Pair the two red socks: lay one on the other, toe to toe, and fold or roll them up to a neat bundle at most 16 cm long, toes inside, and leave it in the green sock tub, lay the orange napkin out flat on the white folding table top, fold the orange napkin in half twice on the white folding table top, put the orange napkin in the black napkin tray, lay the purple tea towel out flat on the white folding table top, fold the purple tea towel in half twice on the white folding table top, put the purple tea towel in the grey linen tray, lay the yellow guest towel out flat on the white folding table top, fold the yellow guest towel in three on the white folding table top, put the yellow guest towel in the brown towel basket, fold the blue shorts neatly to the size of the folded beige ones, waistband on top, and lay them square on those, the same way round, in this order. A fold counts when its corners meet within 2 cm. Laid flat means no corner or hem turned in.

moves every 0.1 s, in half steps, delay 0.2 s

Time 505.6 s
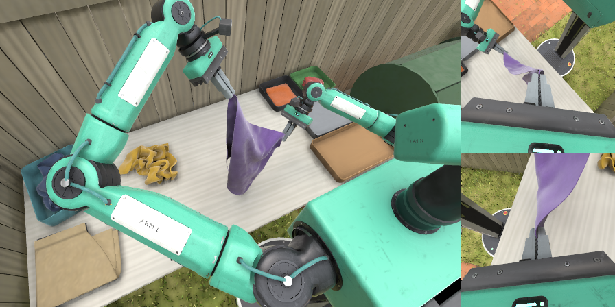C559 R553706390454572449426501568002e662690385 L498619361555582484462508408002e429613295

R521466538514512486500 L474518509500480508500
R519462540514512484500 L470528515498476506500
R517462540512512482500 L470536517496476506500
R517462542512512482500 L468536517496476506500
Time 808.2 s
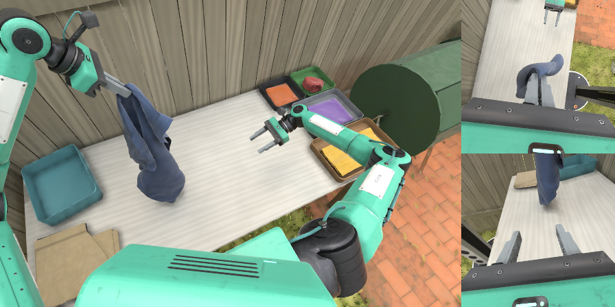C559 R524713385417538459456500590060e614659332 L435614358549584524544500410003e366627285

hold
hold
hold
hold
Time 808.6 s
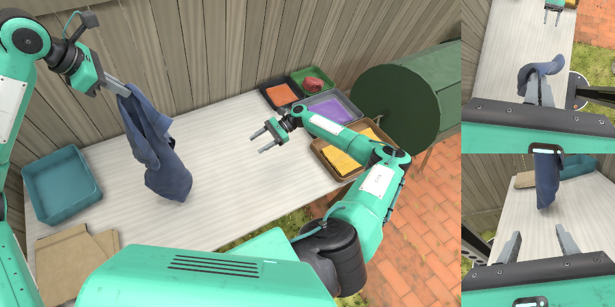C559 R524713385417538459456500590060e614659332 L435614358549584524544500410003e366627285

hold
hold
hold
hold
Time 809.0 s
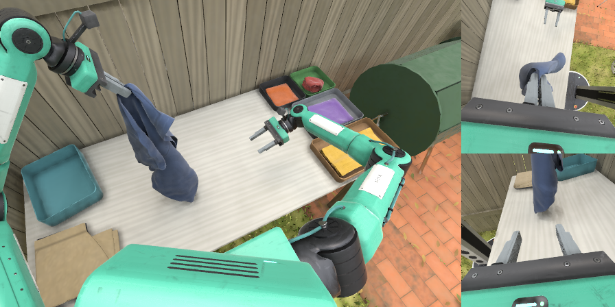C559 R524713385417538459456500590060e614659332 L435614358549584524544500410003e366627285

hold
hold
hold
hold
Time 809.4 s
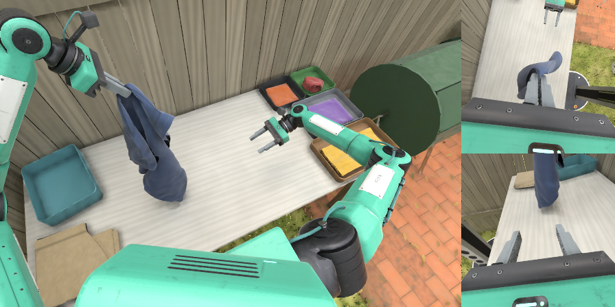C559 R524713385417538459456500590060e614659332 L435614358549584524544500410003e366627285

hold
hold
hold
hold
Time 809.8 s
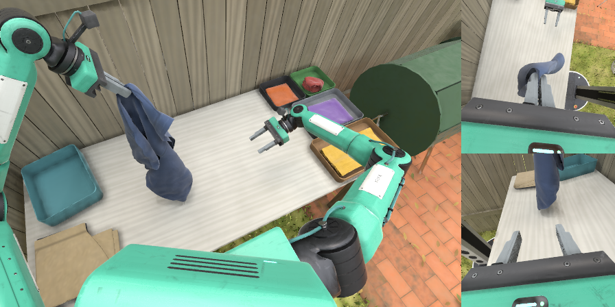C559 R524713385417538459456500590060e614659332 L435614358549584524544500410003e366627285

hold
hold
hold
hold
